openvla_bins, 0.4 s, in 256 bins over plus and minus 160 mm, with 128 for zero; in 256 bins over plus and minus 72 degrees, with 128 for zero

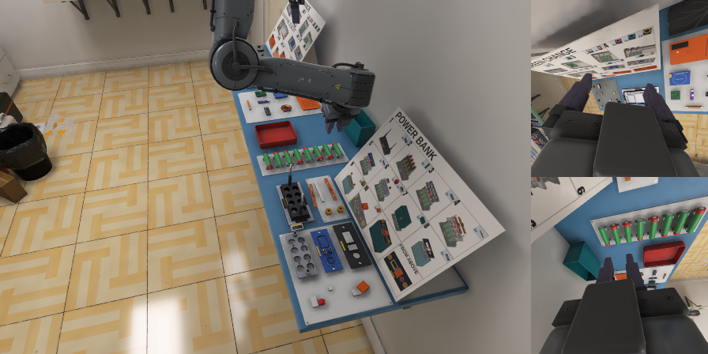R 211 -154 1014, -1 38 93, -98 19 -9, 25. L 133 -666 1317, 14 40 91, -23 90 -36, 94. Base. Camera 1622, 0 -68 -73

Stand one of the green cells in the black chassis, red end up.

116 172 175 136 122 132 67 128 128 128 128 128 128 255 128 128 128
